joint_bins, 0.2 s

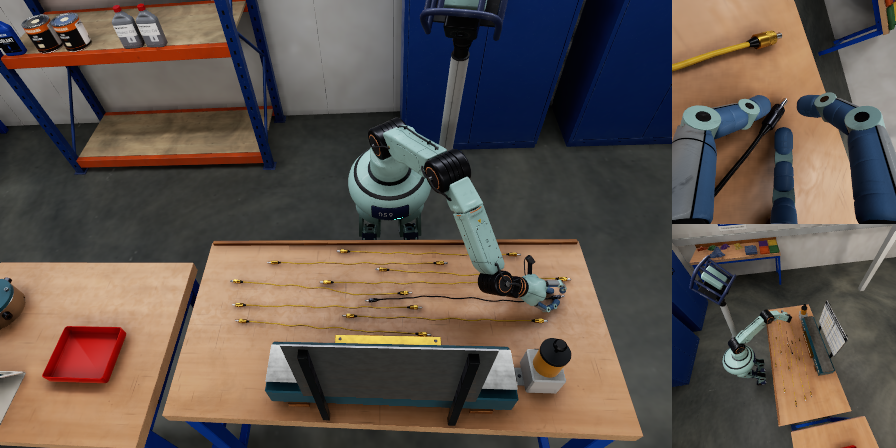R joints -28 55 76 -104 -53 112, 473 501 25, -15 83 -53, 81 41 42, 28, tips 0 -22 147, 19 11 146, -19 11 146. Torso joints 280. Base. Camera 1204 -18 1310, -62 -11 -78, -6 99 -10

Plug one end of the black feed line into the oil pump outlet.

129 130 127 129 128 126 51 128 128 128 128 128 128 128 128 128 128 128 128 128
